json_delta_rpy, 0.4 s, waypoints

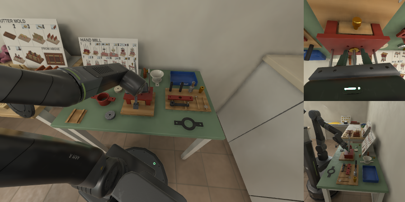R 146 -409 96, 35 -52 -78, 82 57 -1, 40. Base. Head -61 50. Camera -134 -68 525, 31 -56 -77, -88 -48 0

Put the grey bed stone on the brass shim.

{"arm": {"position": {"x": 0.2, "y": 46.0, "z": 20.9}, "rotation": {"roll": 0.7, "pitch": 0.8, "yaw": 11.7}, "grip": 0.64}, "base": {"forward": -0.1, "left": -0.2, "turn_left": 0.0}}
